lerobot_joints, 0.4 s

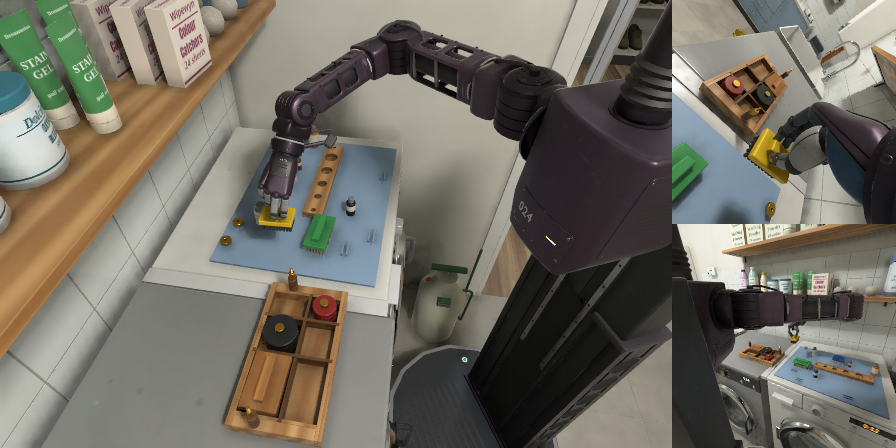R joints 81 76 -92 104 105 -46 -50, 470 -284 1025, 17 -8 -98, 42 91 0, 13, tips 12 25 104, 20 50 105, 5 51 105, -8 36 47, -18 35 43. Torso joints 756. Base. Camera 520 323 1603, -18 -67 -72, -96 27 -1
{"j1.pos": 81.1, "j2.pos": 76.4, "j3.pos": -92.2, "j4.pos": 103.8, "j5.pos": 104.9, "j6.pos": -45.5, "j7.pos": -50.2, "grip.pos": 16, "thumb_x.pos": 12.5, "thumb_y.pos": 25.2, "thumb_z.pos": 104.3, "index_x.pos": 20.0, "index_y.pos": 50.2, "index_z.pos": 105.4, "middle_x.pos": 5.0, "middle_y.pos": 51.0, "middle_z.pos": 104.9, "ring_x.pos": -8.2, "ring_y.pos": 35.6, "ring_z.pos": 47.2, "little_x.pos": -18.3, "little_y.pos": 34.7, "little_z.pos": 42.6, "t1.pos": 756.3, "forward.pos": 0.0, "left.pos": 0.0, "turn_left.pos": 0.0}

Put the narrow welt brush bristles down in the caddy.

{"j1.pos": 83.6, "j2.pos": 66.3, "j3.pos": -94.7, "j4.pos": 113.3, "j5.pos": 84.8, "j6.pos": -42.3, "j7.pos": -19.8, "grip.pos": 0, "thumb_x.pos": 14.7, "thumb_y.pos": 45.4, "thumb_z.pos": 97.2, "index_x.pos": 18.1, "index_y.pos": 39.3, "index_z.pos": 101.5, "middle_x.pos": 4.6, "middle_y.pos": 42.2, "middle_z.pos": 101.1, "ring_x.pos": -8.2, "ring_y.pos": 35.8, "ring_z.pos": 46.9, "little_x.pos": -17.7, "little_y.pos": 33.9, "little_z.pos": 43.3, "t1.pos": 756.1, "forward.pos": 0.1, "left.pos": 0.0, "turn_left.pos": 0.0}
